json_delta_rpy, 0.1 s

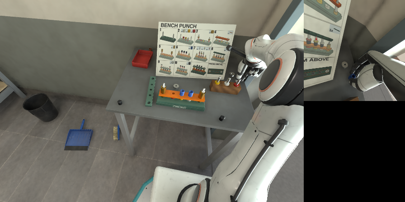R 729 -216 32, 0 0 -100, 79 -62 0, 11, tips 21 51 177, 34 84 178, 9 83 177, -14 60 80, -31 60 73. Base. Camera 17 170 597, 62 12 -78, 19 -98 0

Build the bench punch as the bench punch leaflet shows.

{"arm": {"position": {"x": 0.0, "y": 0.3, "z": 12.4}, "grip": 0.00}}
